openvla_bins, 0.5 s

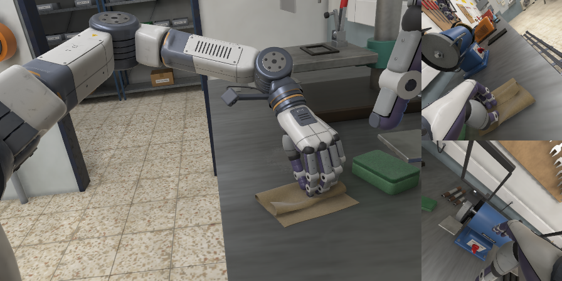R 165 -25 203, 11 90 42, 99 -12 -2, 96, tips 15 -12 123, 21 106 124, 4 106 125, -13 107 122, -28 104 102. L 171 79 592, 17 95 27, -32 -20 92, 10, tips 15 -34 124, 21 -59 125, 4 -60 125, -13 -60 122, -28 -62 110. Camera 355, -11 -90 -42

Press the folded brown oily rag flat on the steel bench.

128 128 128 128 128 128 255 128 128 128 128 128 128 128 128 128 128 128 128 128 128 128 130 130 122 141 125 131 111 129 137 127 128 123 128 128 124 128 128 124 128 129 124 128
